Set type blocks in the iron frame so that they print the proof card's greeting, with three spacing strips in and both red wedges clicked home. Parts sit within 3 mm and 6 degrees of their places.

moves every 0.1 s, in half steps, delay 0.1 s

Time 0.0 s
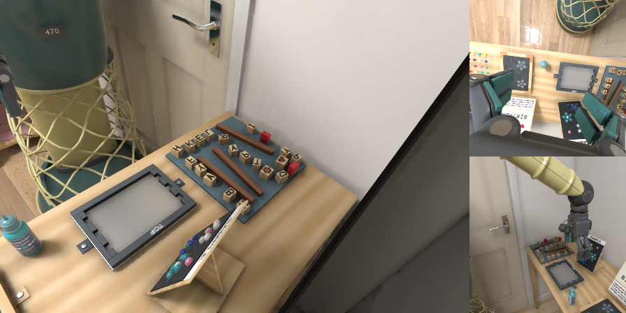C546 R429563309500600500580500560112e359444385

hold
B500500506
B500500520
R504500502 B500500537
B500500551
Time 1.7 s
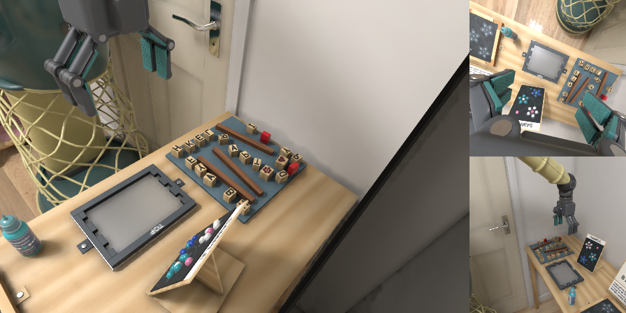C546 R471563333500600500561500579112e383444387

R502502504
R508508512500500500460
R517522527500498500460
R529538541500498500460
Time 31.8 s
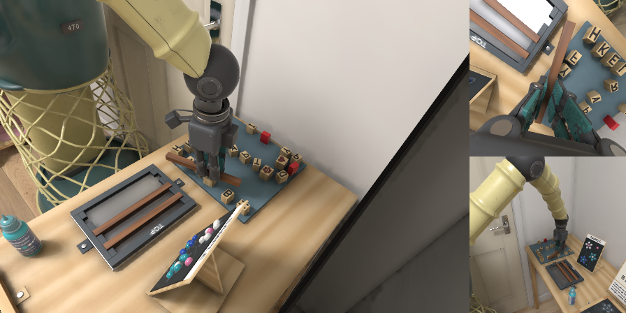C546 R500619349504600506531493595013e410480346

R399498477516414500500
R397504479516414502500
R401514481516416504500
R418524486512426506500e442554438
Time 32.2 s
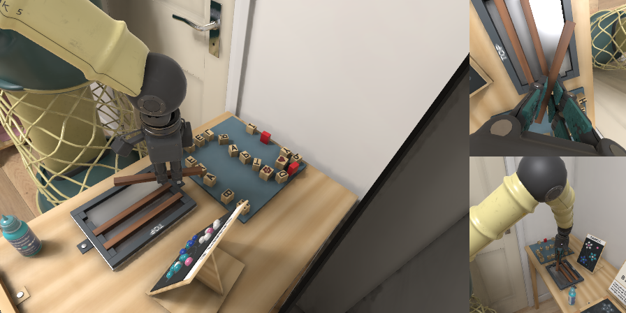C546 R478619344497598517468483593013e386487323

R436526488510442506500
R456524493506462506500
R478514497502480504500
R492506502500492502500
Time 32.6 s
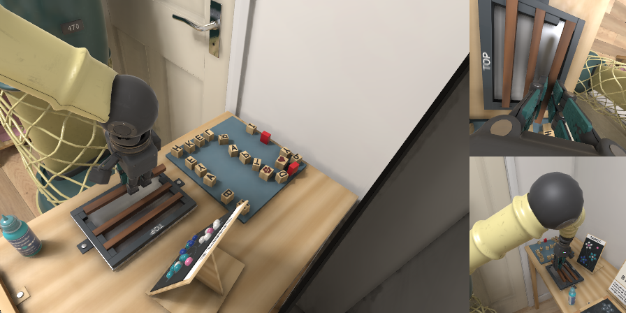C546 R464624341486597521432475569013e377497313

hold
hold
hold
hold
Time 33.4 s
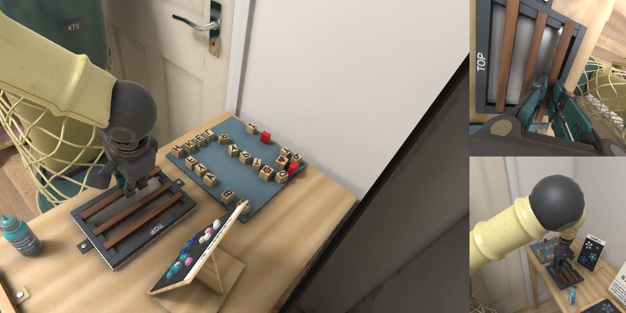C546 R462626341484597521429474566013e377498313

hold
hold
hold
R500502502
R500506502
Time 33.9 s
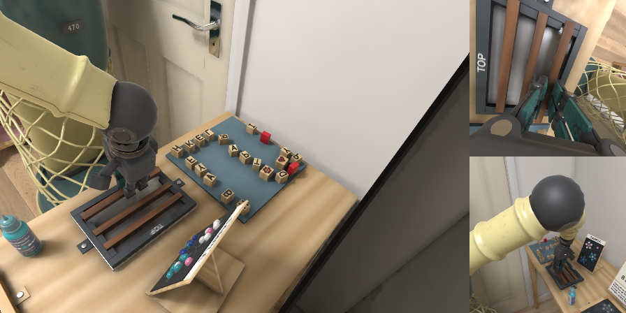C546 R462626341484597521429474566013e377498313

R500508502
R500506502
R498506500
R496504498498500502500
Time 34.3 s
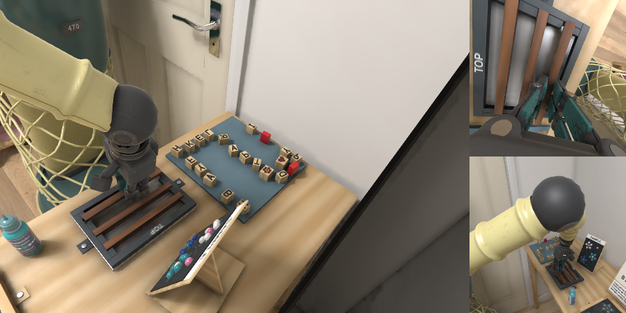C546 R462628341484597521429474566013e378499313

R496504498494498502500
R500504500492498502500
R500504500490498498500
R502502498488500492500
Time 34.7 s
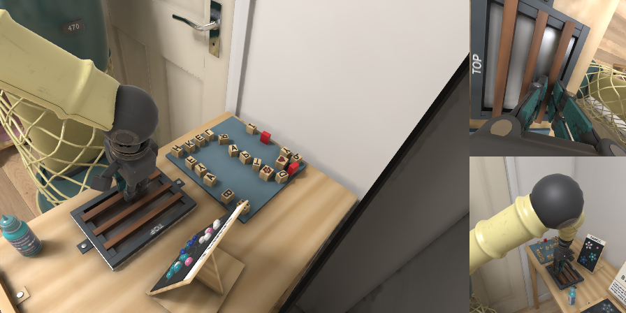C546 R462629341483597517429476566013e380497314

R498506500482500483500
R496508502479500477500e495458528
R496508502481500481500e499462526
R496506500488500488500e503474520
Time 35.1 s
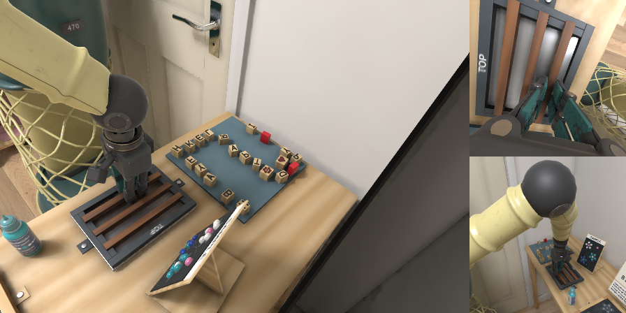C546 R462630341496600504427494568013e380489320

R498506500494500494500
R498504500
hold
hold
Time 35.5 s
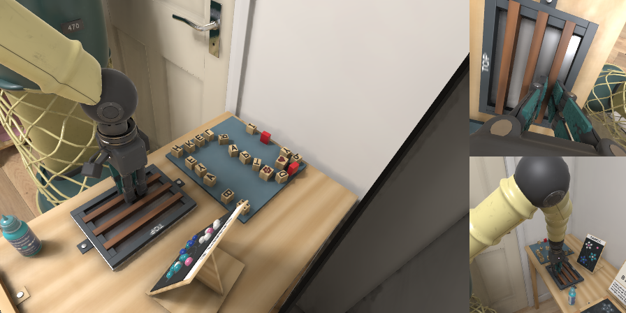C546 R461631342500600500427500568013e380487321

R498480500
R500460500504500502500
R504458496524500517500
R508470494543500529500e474586431
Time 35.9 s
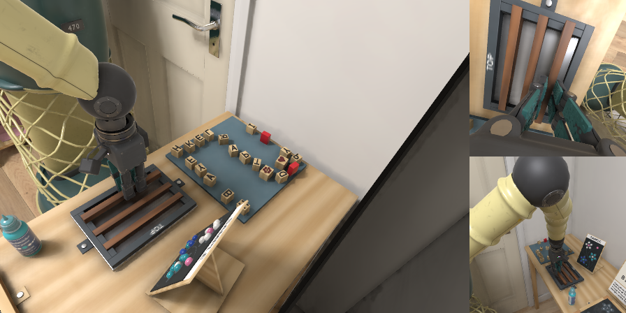C546 R461627342500600501427499568013e377485321

R508488494537502523500e488574448
hold
hold
R502494506500500500500
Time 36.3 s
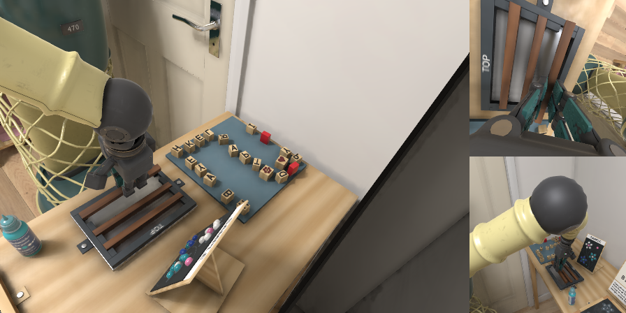C546 R462624340486596523429474566013e374497312

hold
hold
hold
R500498502
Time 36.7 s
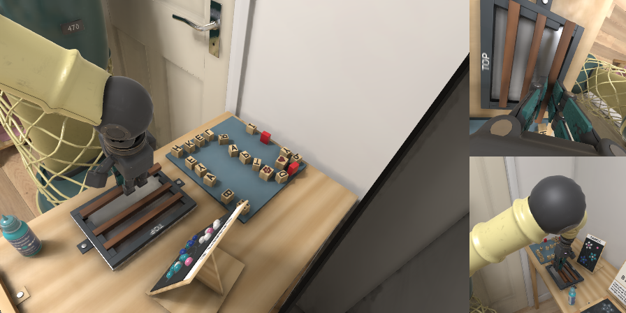C546 R463623340486596523429474566013e374497312

R500502500
R500514500500498500500
R498524502
R500524502
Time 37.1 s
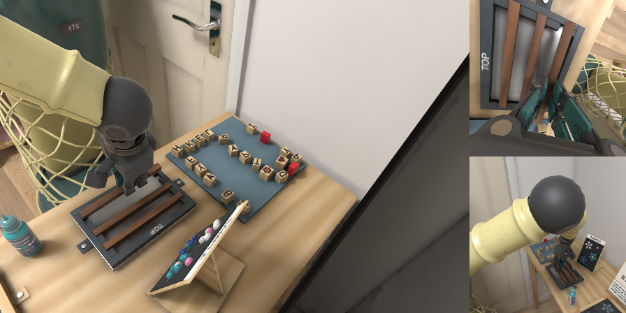C546 R463624341486596523429474565013e375498312

R500516500
R498510498498500502500
R496506498496500502500
R496508502492498504500
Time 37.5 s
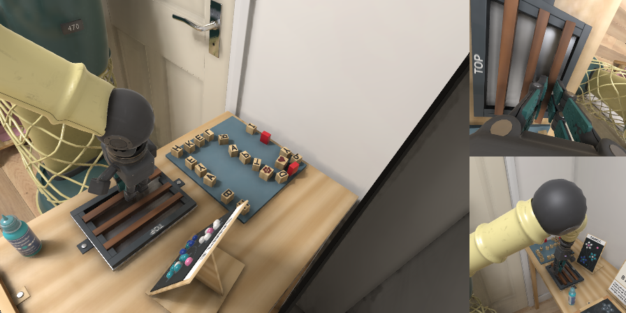C546 R462628340485596522429474565013e377499312

R498510504490496504500
R500508502488498500500
R500504500488500492500
R498506502482498483500
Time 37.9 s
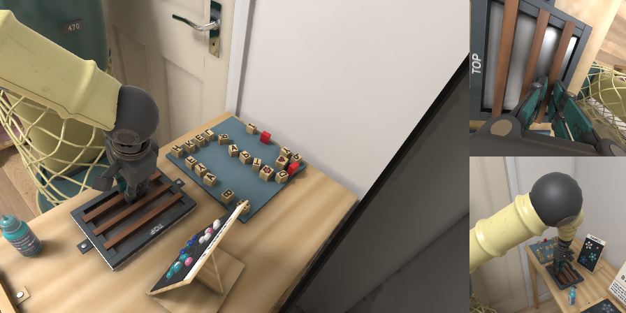C546 R462630341484597516429478566013e380496315

R496508502479500479500e497458528
R496508502483500481500
R496508502488498488500
R498508502494498494500
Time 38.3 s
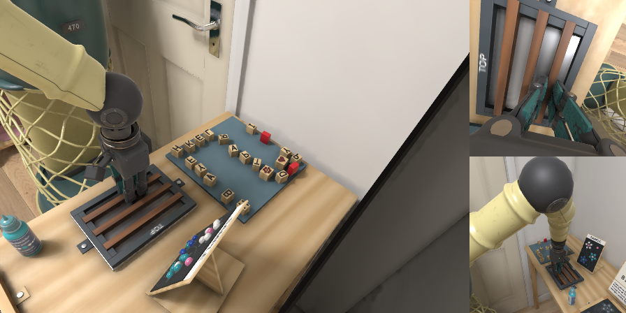C546 R461631342498600503427496568013e380489320

hold
hold
R498488500
R500470498504500502500
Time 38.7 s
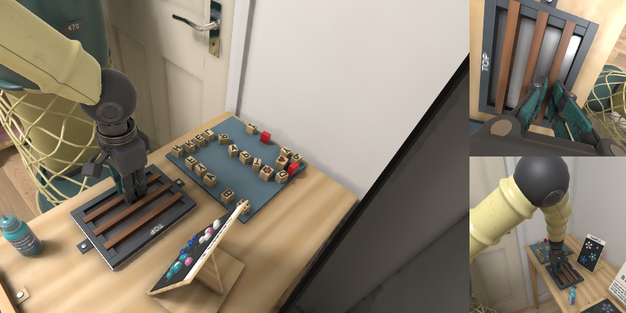C546 R461631342500600500426500568013e381486322

R504466494524502517500
R506474490543502529500
R506490492537500523500
hold
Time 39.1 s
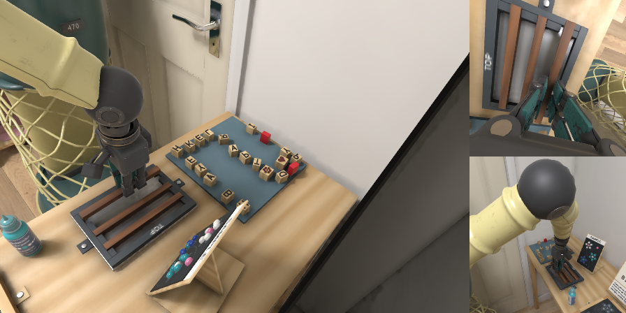C546 R462625341490598516428482567013e375494315

hold
hold
hold
hold
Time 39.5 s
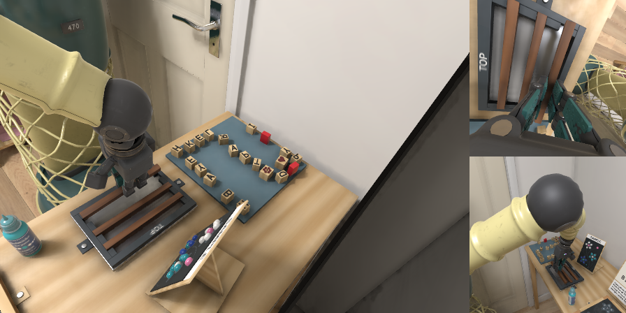C546 R462625341486597522429475565013e375497312

R500498500
hold
R502500502
R502506502
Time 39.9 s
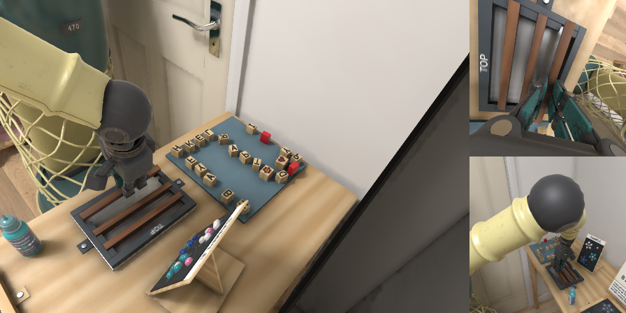C546 R462625340486596522429475565013e375497312

R500510504500500502500
R500514504e506510494
R502514502
R500510498
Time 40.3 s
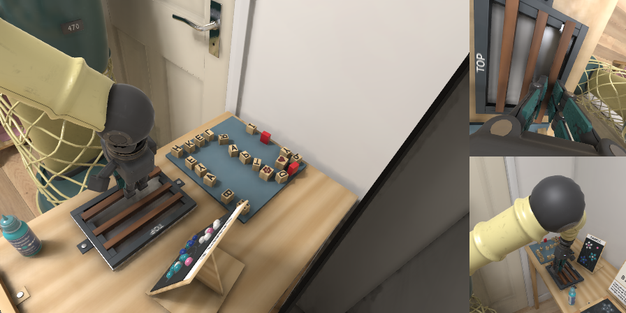C546 R462627341485596522429474565013e376498312

R496506498498500502500
R496506502492498504500
R500508504488498504500
R502506502488500500500
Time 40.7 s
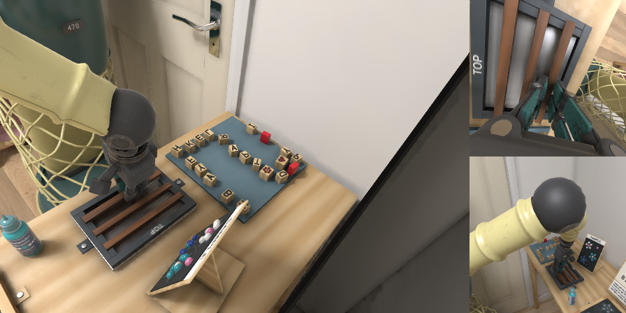C546 R462629341484597520429475565013e379498313

R502504502488500492500
R500506502482500483500
R498508502479500477500
R498506502481500479500
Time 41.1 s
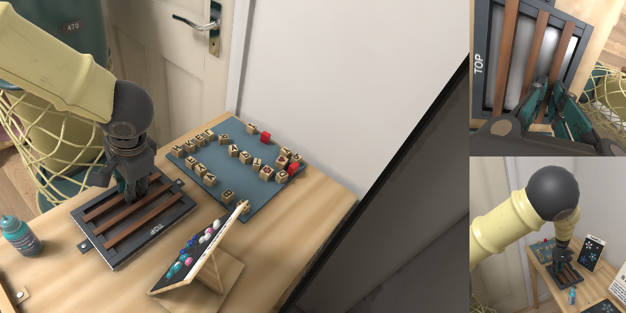C546 R462631341489599510428485567013e381493317

R498506502488500488500
R500506500494498496500
R500506500
hold
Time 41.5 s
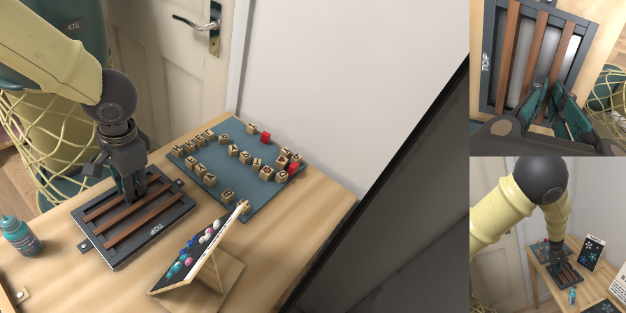C546 R461631342500600500427500568013e382485323

hold
R498486500500500500500e486500496
R500468498504500502500
R504464492526500517500
R508474490543500529500
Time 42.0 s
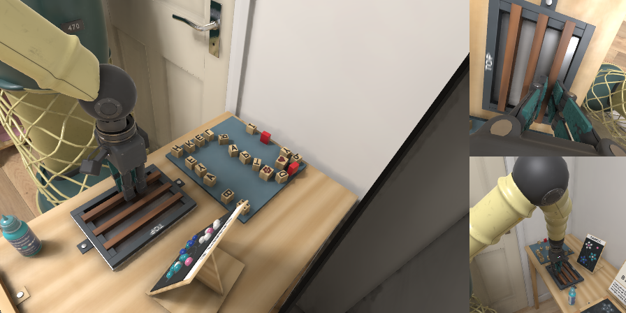C546 R461628341500600501427499568013e378485322

R506490490537500523500
hold
hold
hold
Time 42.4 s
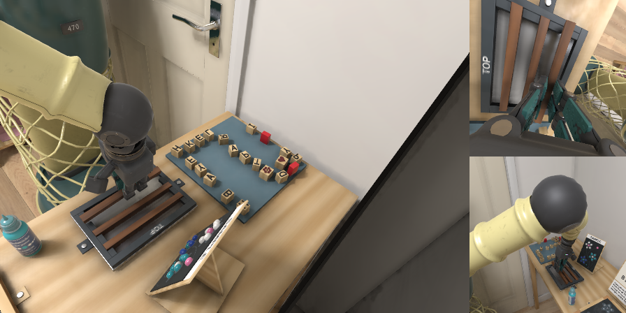C546 R463625339486596523429474565013e375497312

hold
hold
hold
hold
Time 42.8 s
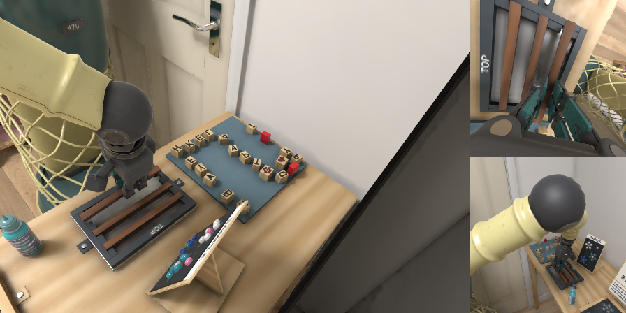C546 R462625340486596523429474565013e375497312

R504502508498500502500
R506508510
R504510508498500502500
R500510504
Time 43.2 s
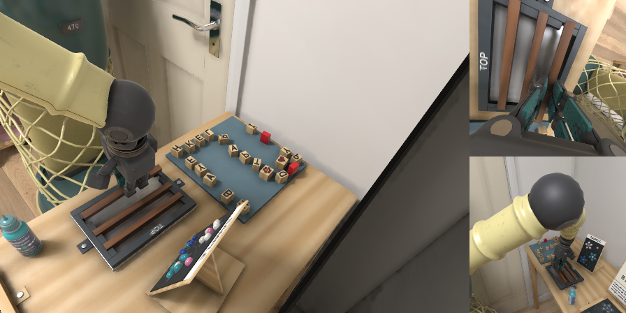C546 R463625341485596522429474565013e377497313

R498512500
R498512500
R498508498498500502500
R496504498e504502500
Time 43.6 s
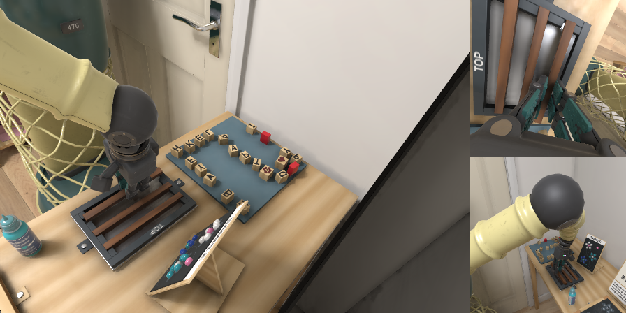C546 R463628341485596521429474566013e379498313

R498504502494498502500e508498504
R498506504492498502500e516490512
R502504502490500498500
R504502500490500492500
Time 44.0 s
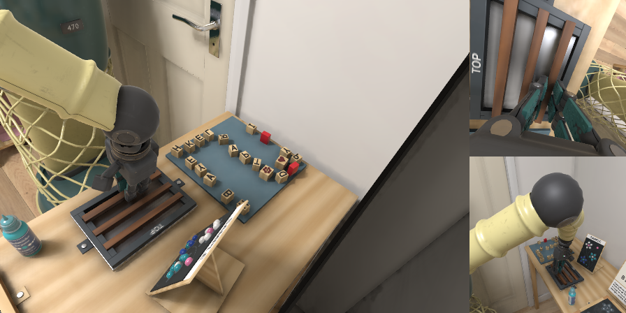C546 R462629341483597517429476566013e381497315

R500504502482500483500
R498508506479500477500
R500506506483500479500
R500506506488500488500
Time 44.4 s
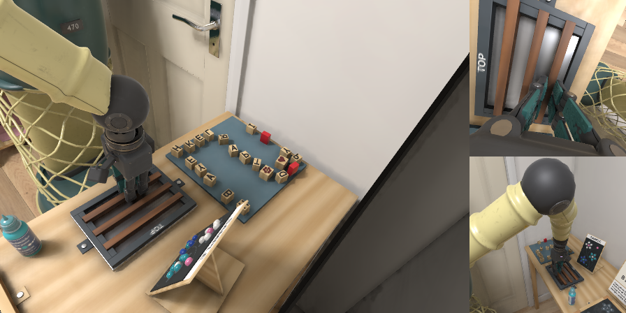C546 R462630342494600505427492568013e381489320

R500506504494500494500
Re500502500
hold
R504502504
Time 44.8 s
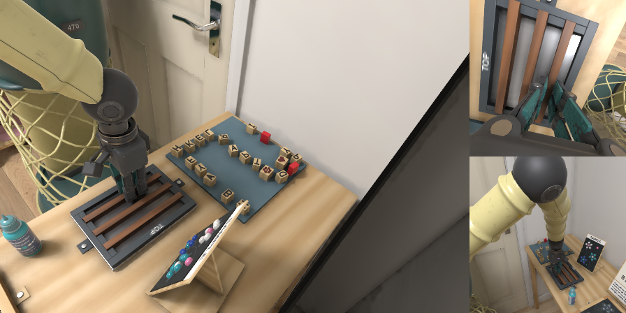C546 R462631342500600499427501568013e382485323

R502502504
hold
R502502504500500500514
R502504504500500500505
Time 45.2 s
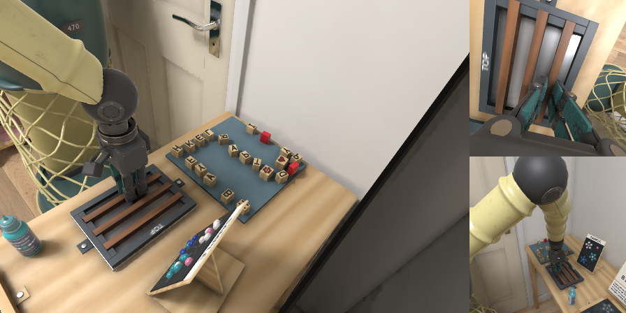C546 R462631342500600500427500568013e382485323

hold
hold
hold
hold
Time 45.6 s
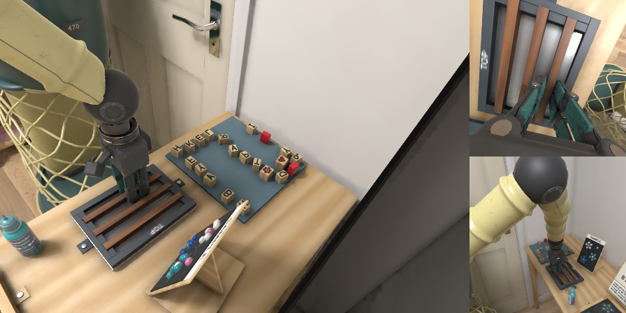C546 R462632342500600500427501568018e383485323

hold
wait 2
R500476500
R502454500
R508452502500494502500
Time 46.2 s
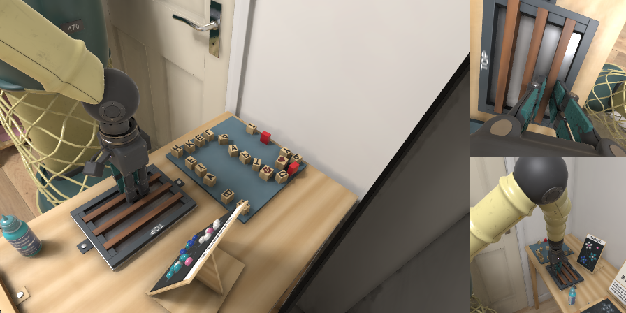C546 R462630342500600500427500568018e381485324

R520466505498486502518
R552480511496468504500
R584486518492450508500e568520510
R613490527486432508500e595526523
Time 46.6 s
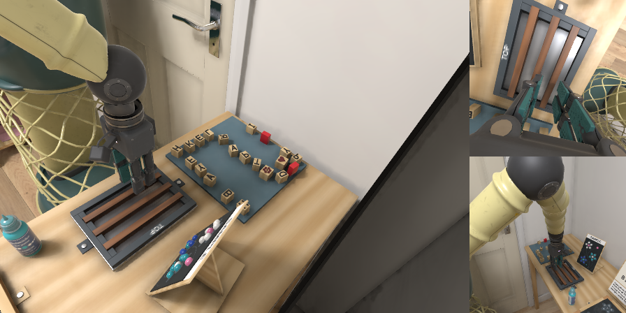C546 R470621344498600497416500554036e386484326

R629494534484420506500e607526535
R633496538482414501500e605528539
R635496536482412499500e595530539
R637496532482412495500e585532536
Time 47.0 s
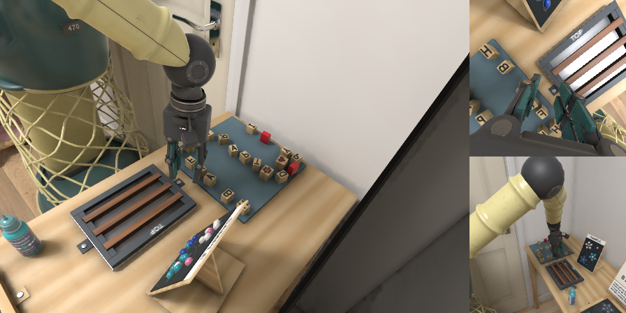C546 R493620350499599486400500506036e403489331

R637496530482414491500e573534530
R629498528484418490500e559536522
R615500523486426490500e548538513
R592502517490442490500e532534505
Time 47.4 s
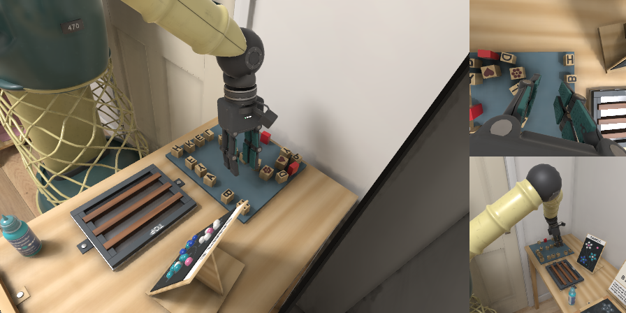C546 R522620357514596478416499445036e420497338

R566502510494458490500e520526499
R538502505496474492500e508516496
R516502500498488496500
hold
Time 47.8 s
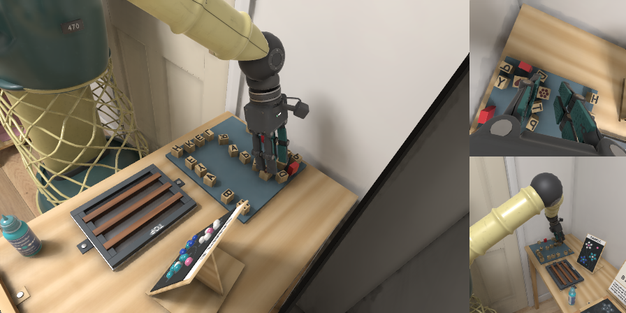C546 R537620360526594479439499421036e425503338

R502498500
R500498500500500498500
R500500500
hold
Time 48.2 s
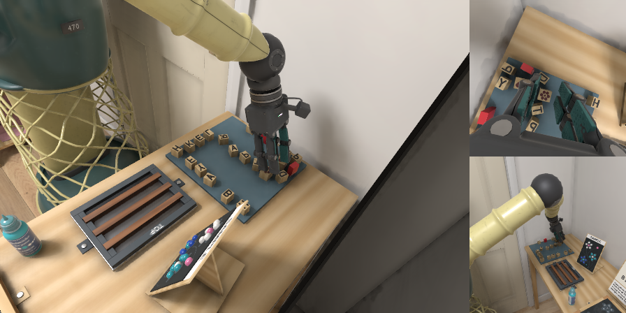C546 R538620360527594479440500420036e425504338

hold
hold
R500510500
R500520498
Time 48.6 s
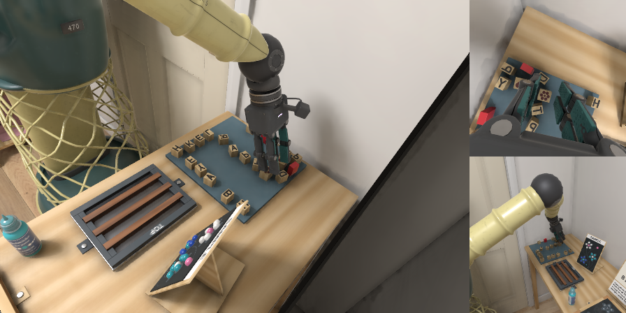C546 R538621360527594479440500420036e425504338

R502524500
R502518500
R500514502
R498512502
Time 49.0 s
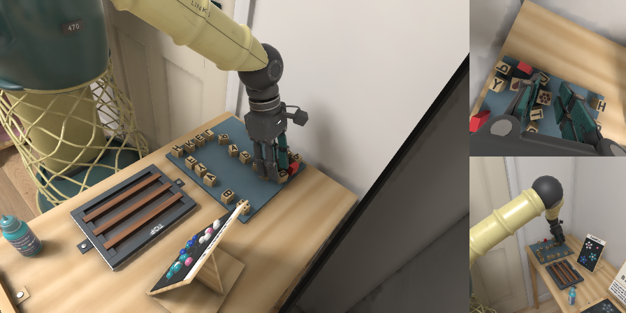C546 R538625359527594479440500420036e427506339

R500510502
R500506500
hold
R500500500500498500483
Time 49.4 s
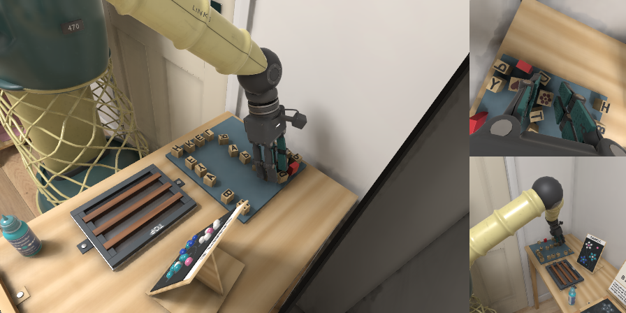C546 R538627359527594480440500420036e428506339

R500498500
R500500500500500500500
hold
hold
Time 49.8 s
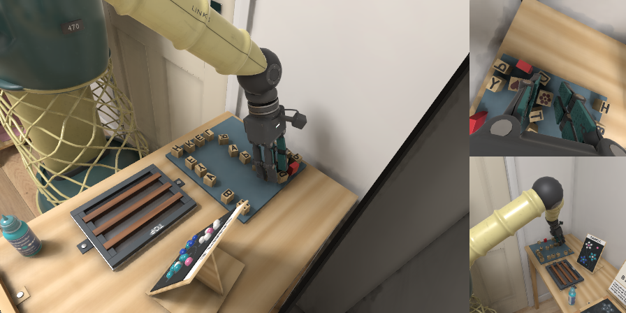C546 R538627359528594480441500419036e427506339

hold
hold
hold
R500498500500500500492
hold
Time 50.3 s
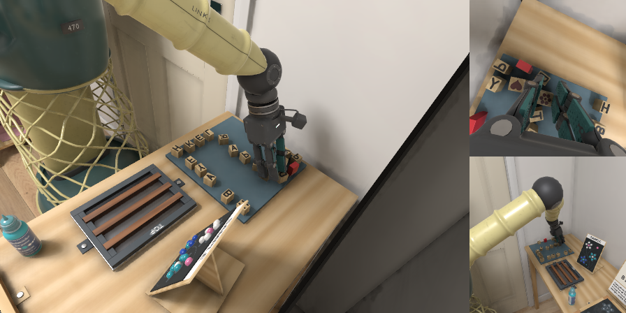C546 R538627359527594480441500419026e427506339

hold
hold
R500486500
R500470500e488490496
R500456500e484484496
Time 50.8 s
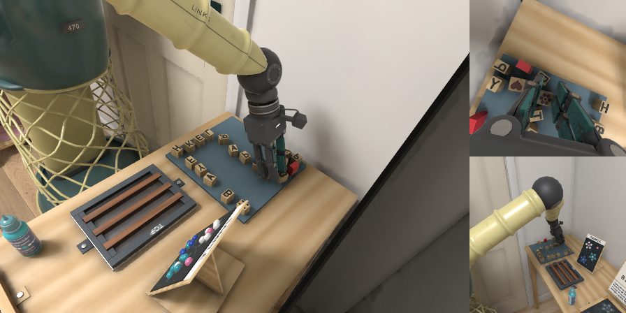C546 R538626359528594480441500419026e427506339

R498454500e484480498
R492464498e482482495
R480478491502502502500
R453488481504504504500
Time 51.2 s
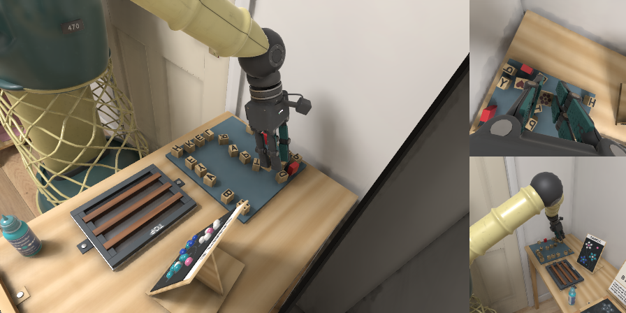C546 R538617359528594480441500419026e423502338

R423490470506504506500
R401496463506506508500e427482452
R389502459508508510500e420490446
R385506455510508512500e413492447
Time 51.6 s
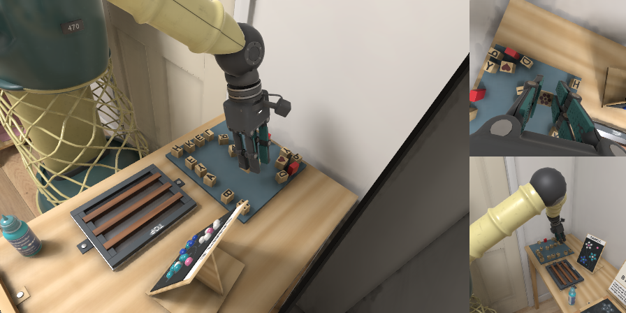C546 R523615353524595482438500421026e412498331

R385508453510506512500e409496449
R387510455508506512500e411500453
R393514459508506510500e417504458
R413516465506506508500e431506466
